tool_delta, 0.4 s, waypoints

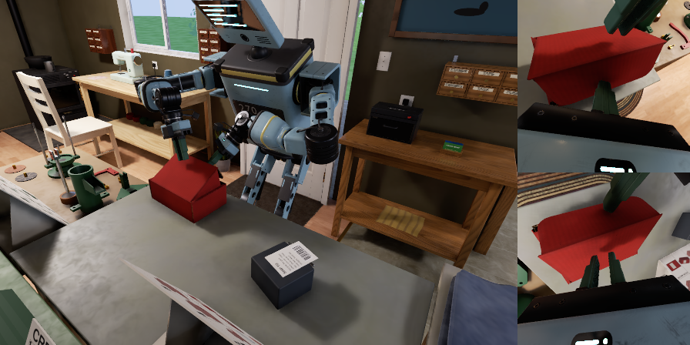R -260 458 937, 22 92 -33, 75 -37 -54, 18. L -175 503 966, -67 70 -24, -34 0 94, 0. Base. Camera 1424, 1 48 88, 100 -2 0

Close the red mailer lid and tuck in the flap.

R458502521502505502500 L500500501500500500502 B500500500
